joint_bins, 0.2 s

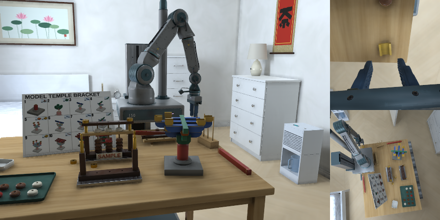R joints -109 32 -11 138 28 13 156, 9 329 858, 0 0 -100, -99 -11 0, 46. Torso joints 561. Base. Camera 1556 -215 1217, -95 22 -20, 23 97 1

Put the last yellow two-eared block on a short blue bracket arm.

138 142 141 128 140 111 116 106 128 128 128 128
